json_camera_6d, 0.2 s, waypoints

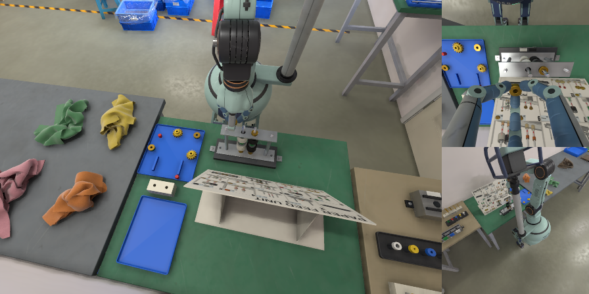R 38 -77 604, 2 48 88, 76 57 -32, 17, tips 0 -16 146, 15 8 146, -14 8 146. Base. Camera 1484, -3 -48 -88
{"arm": {"position": [0.038, -0.077, 0.604], "rotation": [0.652, -0.672, 0.351, 0.758, 0.565, -0.325], "gripper": 0.017, "thumb": [0.000, -0.016, 0.146], "index": [0.015, 0.008, 0.146], "middle": [-0.014, 0.008, 0.146]}, "base": [0.000, 0.000, 0.000]}

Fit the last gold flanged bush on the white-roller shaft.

{"arm": {"position": [0.049, -0.077, 0.601], "rotation": [0.651, -0.677, 0.344, 0.759, 0.561, -0.331], "gripper": 0.002, "thumb": [0.000, -0.011, 0.143], "index": [0.006, 0.004, 0.142], "middle": [-0.006, 0.003, 0.142]}, "base": [0.000, 0.000, 0.000]}
